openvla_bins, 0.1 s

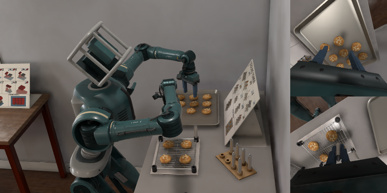R 130 133 1781, 12 87 48, 43 -48 76, 14. L 244 -21 2036, 11 87 49, -58 -34 74, 67. Base. Camera 1127, -11 -87 -49

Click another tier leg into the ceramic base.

116 125 136 128 128 128 0 128 128 128 128 128 128 156 128 128 128
